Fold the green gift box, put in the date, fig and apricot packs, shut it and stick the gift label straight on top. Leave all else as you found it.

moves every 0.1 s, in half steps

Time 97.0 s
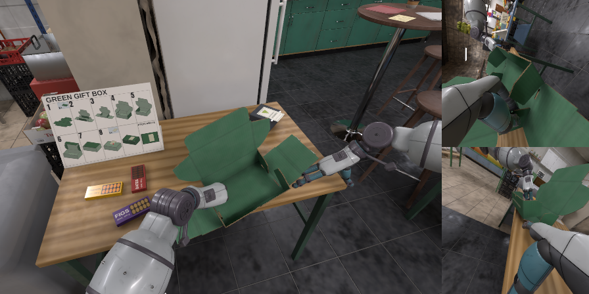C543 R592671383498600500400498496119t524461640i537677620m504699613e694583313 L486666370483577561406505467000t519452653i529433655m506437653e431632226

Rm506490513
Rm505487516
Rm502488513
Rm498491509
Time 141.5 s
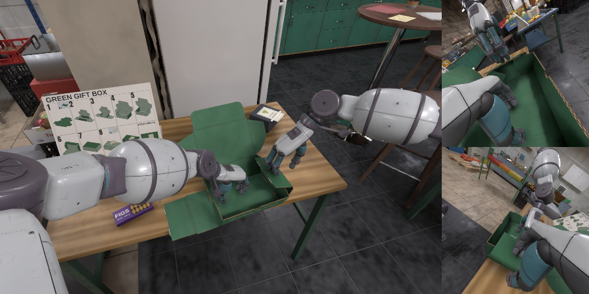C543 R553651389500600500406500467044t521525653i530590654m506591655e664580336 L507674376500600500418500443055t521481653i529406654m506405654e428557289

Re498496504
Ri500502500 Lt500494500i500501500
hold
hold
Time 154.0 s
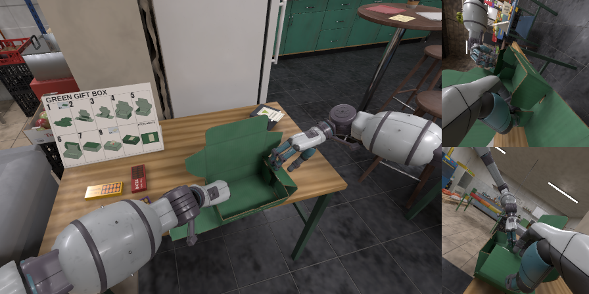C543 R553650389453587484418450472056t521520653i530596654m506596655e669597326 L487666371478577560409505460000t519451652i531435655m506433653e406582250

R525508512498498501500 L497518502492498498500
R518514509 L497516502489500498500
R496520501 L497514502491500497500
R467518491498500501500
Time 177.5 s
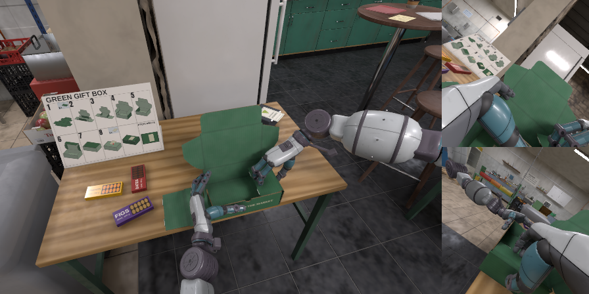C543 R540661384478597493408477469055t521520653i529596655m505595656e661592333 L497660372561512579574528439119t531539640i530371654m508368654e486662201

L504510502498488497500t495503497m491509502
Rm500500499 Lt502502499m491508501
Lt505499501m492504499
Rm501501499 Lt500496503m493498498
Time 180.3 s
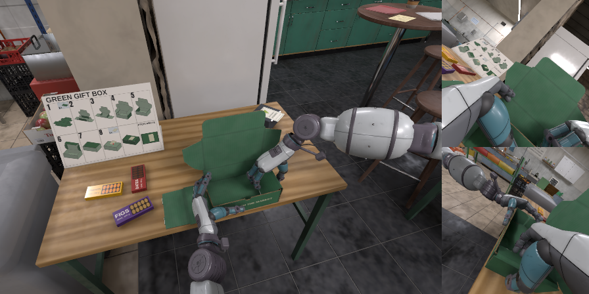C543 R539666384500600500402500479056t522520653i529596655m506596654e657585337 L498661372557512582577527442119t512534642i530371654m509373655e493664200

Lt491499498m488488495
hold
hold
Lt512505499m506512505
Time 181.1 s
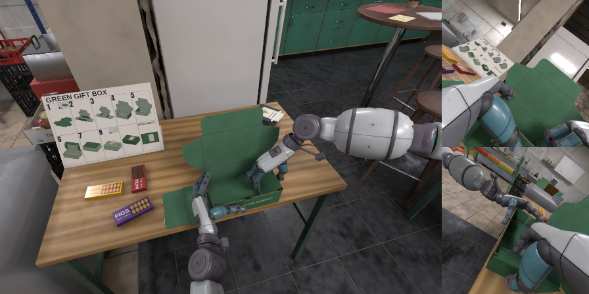C543 R539667384500600500402500479056t522520653i529596655m506596654e657585337 L497661373557512582577527442119t517538639i531371654m514373657e493664200

Lm490506500
Lt499500500m490497496
Lt503503498m490492494
Lt504503498m489491494
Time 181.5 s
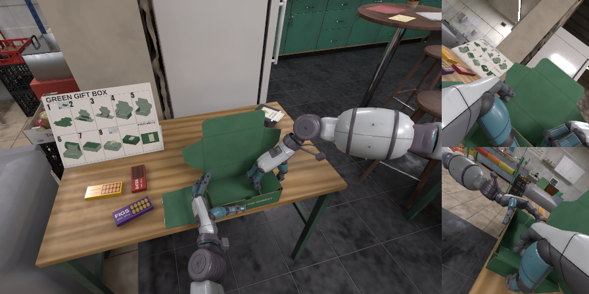C543 R539666384500600500402500479056t522520653i529596655m505596654e657585337 L498660372556512582577527443119t517537640i530371654m506373654e493664200

Rm501500500 Lt502501500m489488495
Lt499500500m492490498
Lt498500500m498500503
Lm503508506
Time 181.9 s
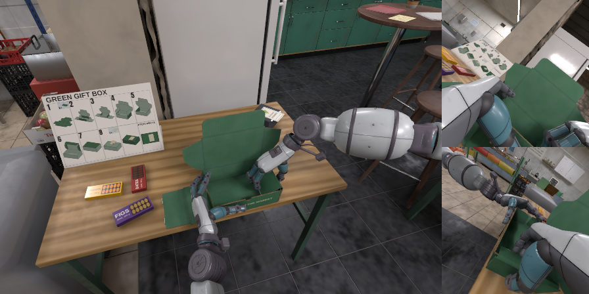C543 R539667384500600500402500479056t522520653i529596655m506597654e657585337 L497660372556512582577528443119t518538640i530371654m501359650e494664200

Lm507508506
Rm500499500 Lm507510505
Lm504515504
Lm499516502
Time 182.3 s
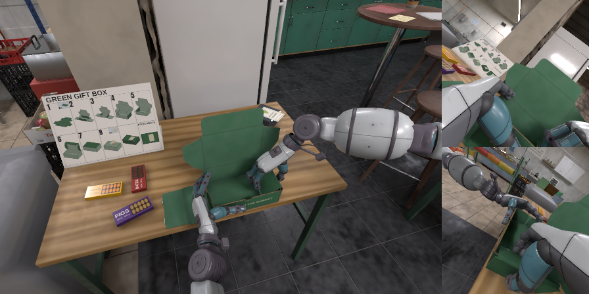C543 R539667384500600500402500479056t522520653i529596655m506597654e657585337 L497661372556512582577527443119t518538640i530371654m511372657e493664200

Lm493509499
Lm490497496
Lm490492495
Lm489489495
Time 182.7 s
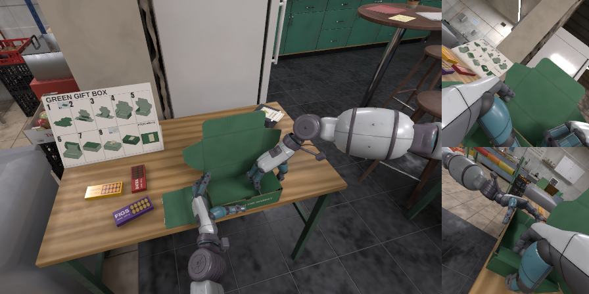C543 R539666384500600500402500479056t522520653i529596655m506597654e657585337 L497660372556512582577527443119t518537640i530371654m505374654e493664200

Lm490485495
Lm493487498
Lm499498502
Rm499499500 Lm504508506
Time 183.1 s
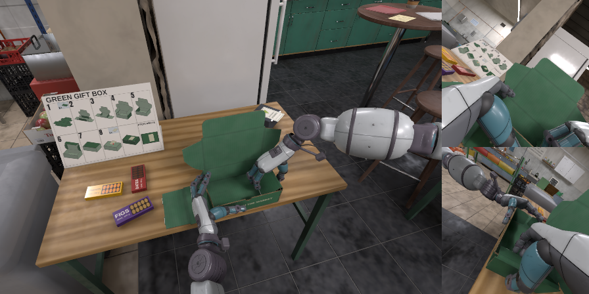C543 R539667384500600500402500479056t522520653i529596655m506596654e657585337 L497660372556512582577528443119t518538640i530371654m501357650e494664200

Lm508510506
Lm507514505
Lm503519503
Lm498517501
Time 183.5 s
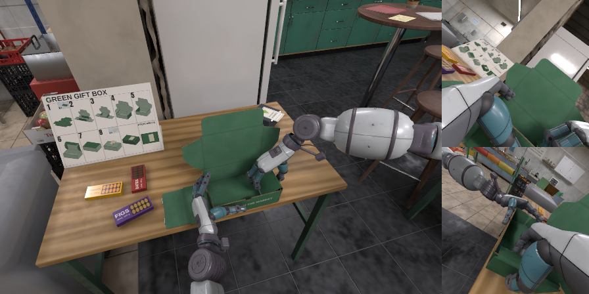C543 R539667384500600500402500479056t522520653i529596655m505596654e657585337 L497661372556512582577527443119t518538640i530371654m512374657e493664200

Lm493508499
Rm501498500 Lm490497496
Lm490489495
Lm489486496
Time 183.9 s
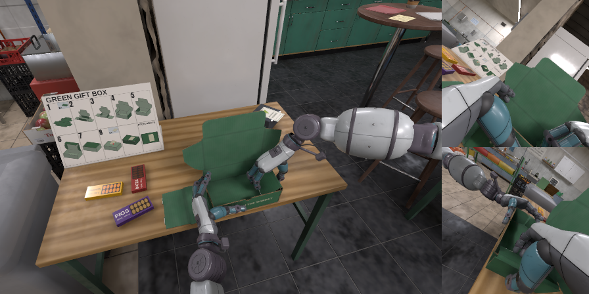C543 R539666384500600500402500479056t522520653i529596655m506596655e657585337 L498660372556512582577527443119t518538640i530371654m505375653e493664200

Lm490481496
Rm500499500 L499502503m494489498
L494476502498508497500m503497502
L490448500500516500500m510510505
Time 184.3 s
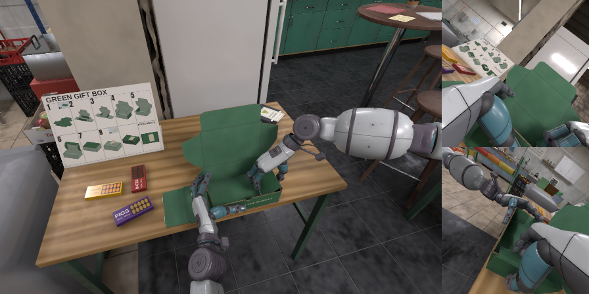C543 R539667384500600500402500479055t522520653i529596655m506595655e657585337 L498659373558512581577526441119t518538640i530371654m498359651e489663200

L486440493500520507500m509511504
Rm500500499 L488446486497524514500t501500500m504508502
L489454483497526521500
Rm500501500 L486460483498528526500t501500500m500501500
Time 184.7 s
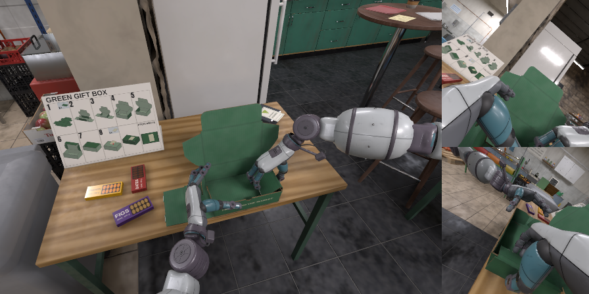C543 R539666384500600500402500479056t522520653i529596655m506596654e657585337 L495648370568518571564532430119t519538640i530371654m506370655e455651202

L486468483497528524500
L484468487497524521500
L489482491499516513500
hold
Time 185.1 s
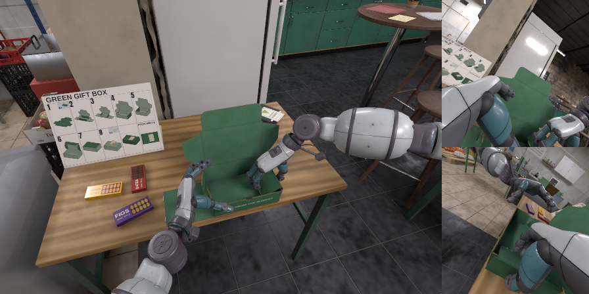C543 R539667384500600500402500479056t522520653i529596655m506596654e657585337 L493643367575529560548538421119t519538640i530371654m506370655e432636205

hold
hold
Rm500499500
hold
hold
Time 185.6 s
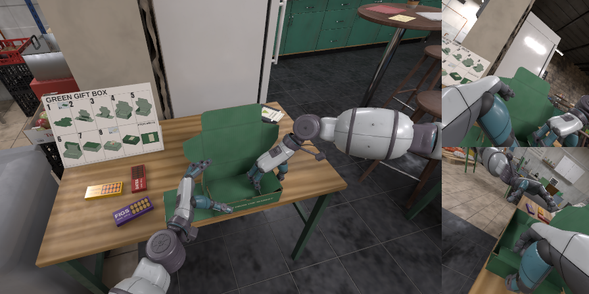C543 R539667384500600500402500479056t522519653i529596655m506596654e657585337 L493643367575530559547539421119t519538640i530371654m506370655e432635206

hold
L501500504501510512500t502474512i500502500m500502499
L504500509500520524500t502471513i500506501m500505500
L500498514501526531500t502473510i500508500m500508500
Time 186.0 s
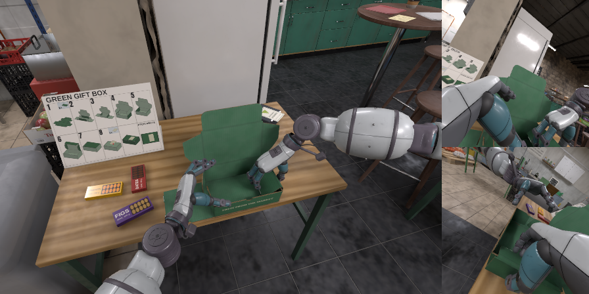C543 R539666384500600500402500479056t522519653i529596655m506596654e657585337 L494643368576537553536543417117t521514652i530380656m506374655e427631209

L501500512500526532500t501484503i500506499m500510500
L502502511500526532500t501488501i500504498m500511500
L501498512500526532500t500489500i500505499m500510500
Rm499500501 L503502512498528533500t500490500i500507500m500510500
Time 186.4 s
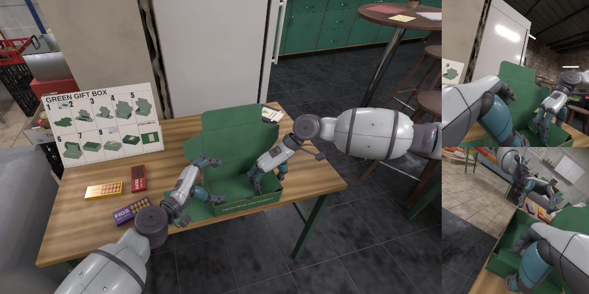C543 R539667384500600500402500479056t522519653i529596655m506596654e657585337 L494644369575554539510549413089t521496654i530386655m506387655e416616220

Rt499501500 L502500513498528533500t500490500i500509500m499511500
L503500512500526532500t500490500i500510500m499511500
L505502511500526532500t500491500i500511500m500511500
Rt500502500 L505498511500526532500t500491500i500505500m500505500
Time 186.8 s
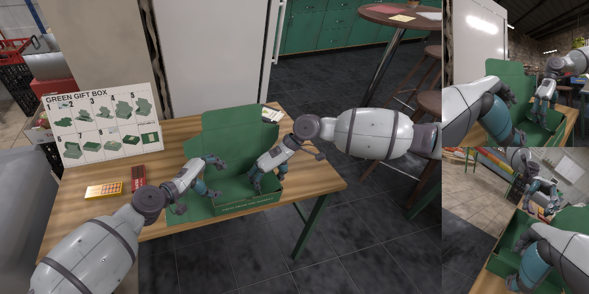C543 R539667384500600500402500479056t521519653i529596655m505596655e657585337 L495645371567570526483548414064t521485654i530399655m506401655e410603232

Rm501500500 L503498512500526532500t500498500i500505500m500504500e485436561
Rm501500499 L503500512498526533500t500498500i500504500e491440559
L505498511499528534500i500502500e498450557
L507500510501528533500t501486498i500509499m500505499e503458554
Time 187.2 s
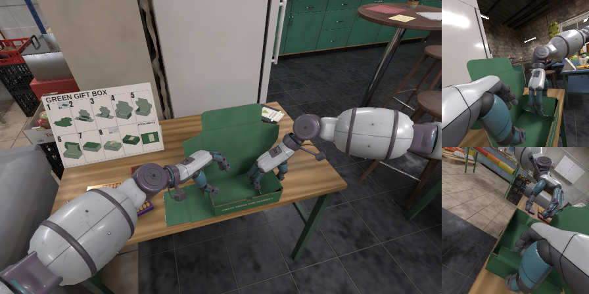C543 R539667384500600500402500479056t521520653i529596655m506597654e657585337 L495646373552584514456541420057t521481654i530403655m506404655e408592244

L508502509500526532500t500498500i500501500m500501500
Rm500499500 L508500512500526532500m500499500
L508500512500526532500
L508502512500526532500
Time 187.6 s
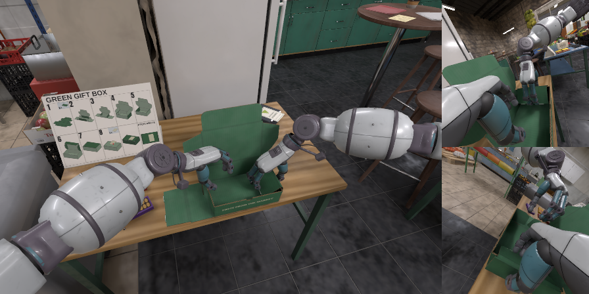C543 R539667384500600500402500479056t521520653i529596655m506596654e657585337 L496647375535594506435529430055t521479654i530404655m506404654e410585254

Ri501500500 L509500510500526532500
L508502509500526532500
L511506509500526532500e521466556
L513520513500524532500
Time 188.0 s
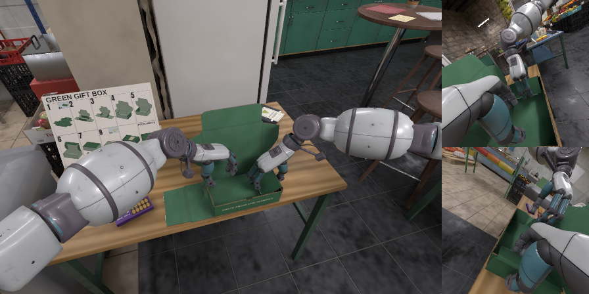C543 R539667384500600500402500479056t521520653i530596655m506596654e657585337 L497648377514599502418513444055t521480654i530404655m506404654e413579265

L521534517500522529500
L528558520499516520500
L529576521500508510500
L526584516e536536529
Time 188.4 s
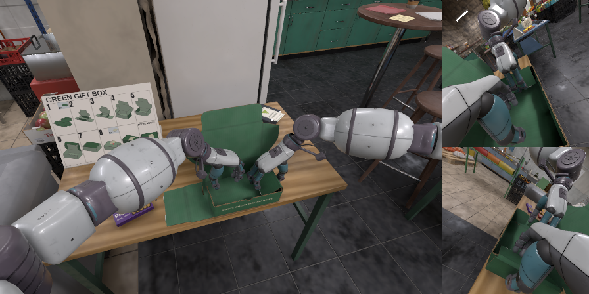C543 R539667384500600500402500479056t521520653i530596655m506596654e657585337 L502661381502600501412502452055t521480654i530404655m506404654e421581275

L519578511e530534519
Rt501501500m500499500 L511566505e523530509
L507562500
L502546499
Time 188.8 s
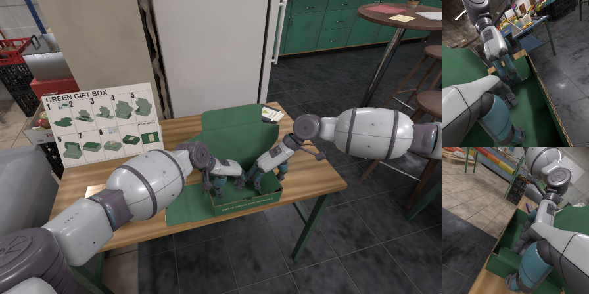C543 R539666384500600500402500479056t522520653i530596655m506596654e657585337 L504673382502600501412502452056t522481654i530404655m506404654e426587278

L501538497
L499540496
Rt500502499 Lt500499500
hold
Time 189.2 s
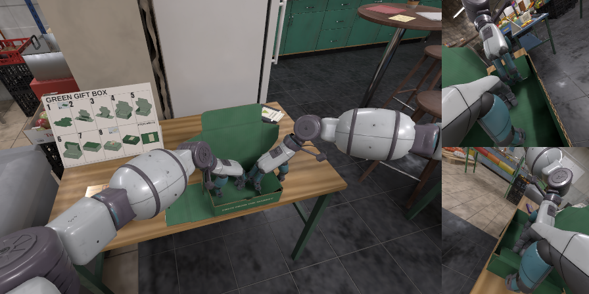C543 R540667383500600500402500479055t522520653i530596655m506596654e657585337 L505674382500600500412500452057t521482653i530405654m506404654e428587279

Rm500499500
Rt500501500
Ri500498500 Lt500497500i500499500
R501504509t500500501i500494500
R503506512
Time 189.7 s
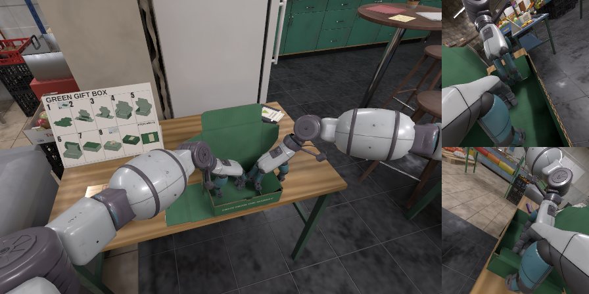C543 R540667384500600500402500479054t522520653i530594655m506596654e657585337 L505674382500600500412501452057t521481653i530404654m506403654e428587279

R506508513t500506500m500498500 Lt500497501i500499501
R506510513i499497499
R507512514t500507499i499496499m500497500 Lt500496501
R507510514500498500500t500505499i499496499m500497499
